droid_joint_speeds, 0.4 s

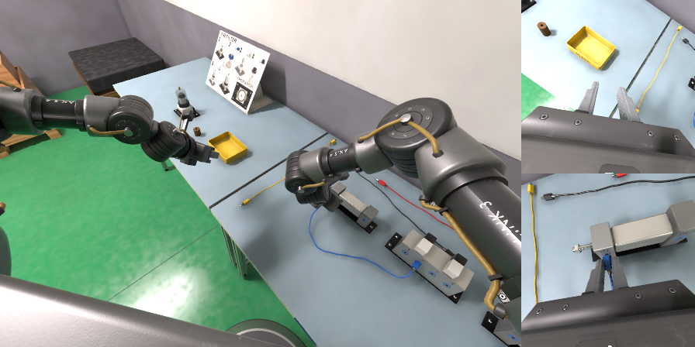R joints 90 -9 -135 82 -73 -23 47, 586 -128 51, 49 -40 -77, -63 -78 0, 14. L joints 95 52 -114 117 -39 -35 -53, 591 279 178, 64 -17 -75, -25 -97 1, 34. Torso joints 780. Base. Head 12 50. Camera 124 17 672, 64 13 -76, 20 -98 0

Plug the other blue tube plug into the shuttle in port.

[-0.01, 0.01, 0.05, 0.01, -0.05, -0.03, 0.01, 1.00, 0.00, 0.01, 0.00, 0.01, 0.00, 0.00, 0.00, 0.69, -0.001, 0.000, 0.000, 0.002, 0.00, 0.00]
